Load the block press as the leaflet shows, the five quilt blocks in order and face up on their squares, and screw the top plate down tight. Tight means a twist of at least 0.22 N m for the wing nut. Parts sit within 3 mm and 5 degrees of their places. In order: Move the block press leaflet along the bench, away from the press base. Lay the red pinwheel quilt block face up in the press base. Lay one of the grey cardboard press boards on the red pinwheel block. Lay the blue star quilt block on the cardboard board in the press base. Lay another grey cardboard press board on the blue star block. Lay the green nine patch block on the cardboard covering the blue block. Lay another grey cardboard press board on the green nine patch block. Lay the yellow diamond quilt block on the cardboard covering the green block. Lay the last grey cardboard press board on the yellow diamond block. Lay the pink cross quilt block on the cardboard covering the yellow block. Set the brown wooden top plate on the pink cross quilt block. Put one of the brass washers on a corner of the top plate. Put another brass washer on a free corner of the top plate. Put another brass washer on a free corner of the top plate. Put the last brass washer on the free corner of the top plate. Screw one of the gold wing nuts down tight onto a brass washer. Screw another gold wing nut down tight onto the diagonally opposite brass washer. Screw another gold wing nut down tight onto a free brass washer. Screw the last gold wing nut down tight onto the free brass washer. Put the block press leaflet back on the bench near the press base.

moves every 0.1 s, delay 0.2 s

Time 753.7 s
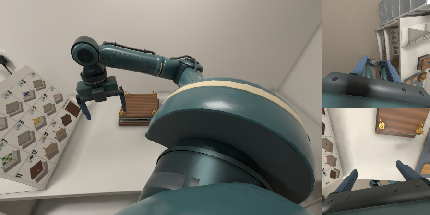C539 R449585342501600500594499534110e518553357 L377550194495594535533469589051e417533118 E436540

B501501488
B501502479
B502503471
B502505464
B503506456
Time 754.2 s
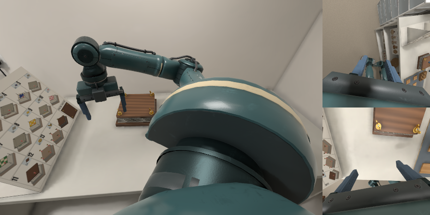C539 R450585342501600500594499534110e518553357 L378550194495594535533469589051e417533118 E436540

B503506449
B504507442
B504508436
B505508431
